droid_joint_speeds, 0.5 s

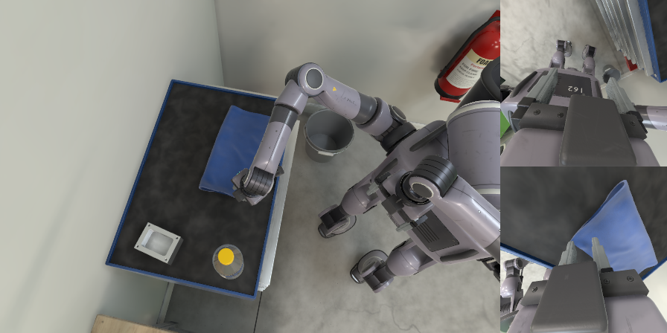R joints -50 140 47 90 105 -82 30, 502 -337 62, 9 -27 -96, 13 -95 28, 32. L joints 152 -3 -98 71 -28 100 -105, 274 -55 293, 0 0 -100, 0 -100 0, 94. Torso joints 354. Camera 655 -55 1070, -20 -31 -93, -84 54 0

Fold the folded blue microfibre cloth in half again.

[-0.17, 0.11, 0.02, -0.64, 0.48, -0.17, 1.01, 0.66, 0.00, 0.00, 0.00, -0.01, 0.00, 0.01, 0.00, 0.00, -0.002]
